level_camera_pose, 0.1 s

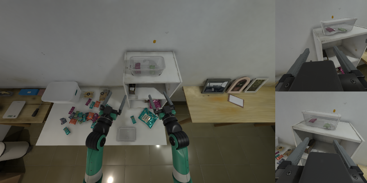R 116 492 226, -24 22 95, 97 0 25, 80. L -116 488 223, 24 21 95, 97 0 -25, 80. Base. Head 0 63. Camera 1108, 0 89 46, 100 0 0
R529623306476522595597500525080 L471622306524521595597500475080 B500500500 E500500

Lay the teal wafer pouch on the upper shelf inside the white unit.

R526635299482532593598501519080 L463627299517524595598500482080
